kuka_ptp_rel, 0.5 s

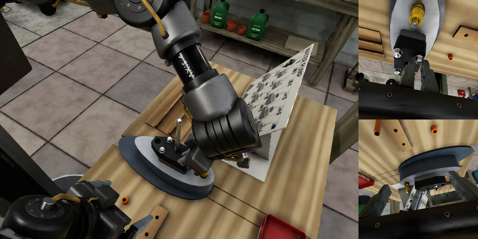R joints 61 22 -59 117 -82 -24 96, 465 -8 992, 17 56 -81, -96 29 0, 110. L joints 98 -4 -145 56 -68 58 -46, 543 160 950, -47 8 -88, -17 -99 0, 12. Torso joints 795. Base. Camera 602 -128 1468, -18 61 -77, 94 34 5

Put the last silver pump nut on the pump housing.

R: PTP_REL {A1 0.02, A2 0.00, A3 -0.01, A4 0.11, A5 -0.04, A6 -0.02, A7 0.12}
L: PTP_REL {A1 0.77, A2 -4.72, A3 -2.43, A4 1.46, A5 -2.78, A6 -4.72, A7 -18.10}
L: GRIP(0.0)
